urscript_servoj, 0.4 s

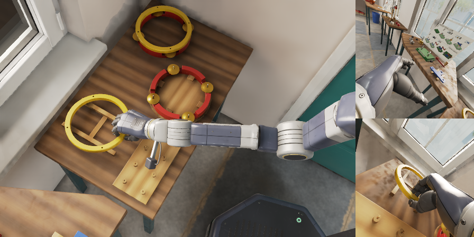R joints 7 19 -19 63 -23 -31 36, 628 -183 54, 31 -4 -95, 94 -13 31, 13, tips 16 33 124, 20 62 126, 4 60 126, -13 63 122, -28 57 109. L joints 8 -38 -3 142 -14 -37 81, 385 234 313, 78 -38 -50, -46 -89 -5, 96, tips 15 12 123, 21 -106 124, 4 -106 125, -13 -107 122, -28 -104 102. Torso joints 510. Base. Camera 425 204 1122, 5 -42 -91, -96 -26 7
servoj([0.1280, 0.3363, -0.3319, 1.1035, -0.3984, -0.5425, 0.6237]) # right
rq_move(220) # right
set_thumb([0.016, 0.033, 0.124]) # right
set_index([0.020, 0.062, 0.126]) # right
set_middle([0.004, 0.060, 0.126]) # right
set_ring([-0.013, 0.063, 0.122]) # right
set_little([-0.028, 0.057, 0.109]) # right
servoj([0.1450, -0.6705, -0.0473, 2.4860, -0.2427, -0.6405, 1.4149]) # left
rq_move(0) # left
set_thumb([0.015, 0.012, 0.123]) # left
set_index([0.021, -0.106, 0.124]) # left
set_middle([0.004, -0.106, 0.125]) # left
set_ring([-0.013, -0.107, 0.122]) # left
set_little([-0.028, -0.104, 0.102]) # left
set_torso([0.510])
set_base([0.000, 0.000, 0.0000])

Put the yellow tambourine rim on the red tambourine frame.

servoj([0.2895, 0.1569, -0.3244, 1.4200, -0.1967, -0.6203, 0.2953]) # right
rq_move(255) # right
set_thumb([0.016, 0.042, 0.122]) # right
set_index([0.020, 0.055, 0.124]) # right
set_middle([0.004, 0.056, 0.124]) # right
set_ring([-0.013, 0.063, 0.121]) # right
servoj([0.1450, -0.6714, -0.0471, 2.4864, -0.2427, -0.6399, 1.4150]) # left
set_base([0.000, 0.000, 0.0001])
